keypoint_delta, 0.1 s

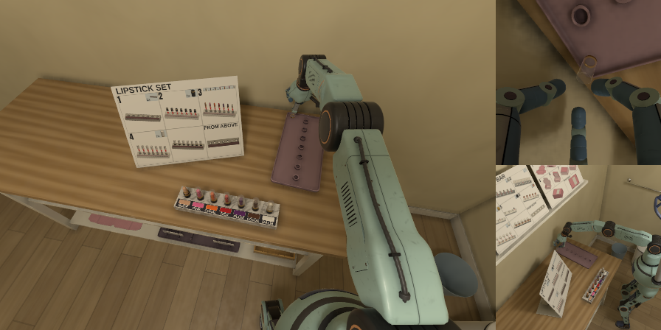R 203 661 762, 0 92 38, -97 10 -24, 33, tips 0 -25 146, 21 12 146, -21 13 147. Base. Head -3 56. Camera 746, 0 83 56, 100 0 0

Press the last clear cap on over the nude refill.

R500503501496500501505499503t500499500i500500500m500500500 B500500500
